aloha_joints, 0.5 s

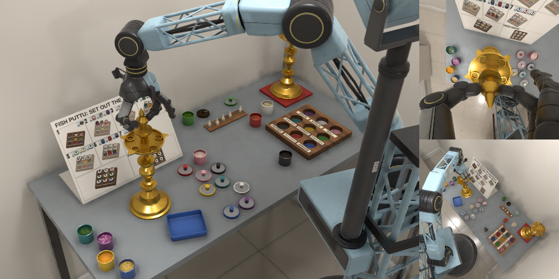R joints -60 31 -2 78 2 71 119, 440 639 353, -1 0 -100, 48 -88 0, 32, tips 0 -27 158, 30 94 176, 0 28 159, -30 95 176. Torso joints 458. Base. Camera -792 842 1284, 74 -25 -63, -32 -95 0
[-1.051, 0.547, -0.031, 1.363, 0.027, 1.240, 2.082, 0.21, 0.000, -0.027, 0.158, 0.030, 0.094, 0.176, 0.000, 0.028, 0.159, -0.030, 0.095, 0.176, 0.458, 0.000, 0.000, 0.000]

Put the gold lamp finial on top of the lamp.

[-1.038, 0.552, -0.007, 1.359, 0.015, 1.240, 1.988, 0.23, 0.000, -0.029, 0.157, 0.030, 0.094, 0.176, 0.000, 0.029, 0.159, -0.030, 0.096, 0.176, 0.458, 0.000, 0.000, 0.000]
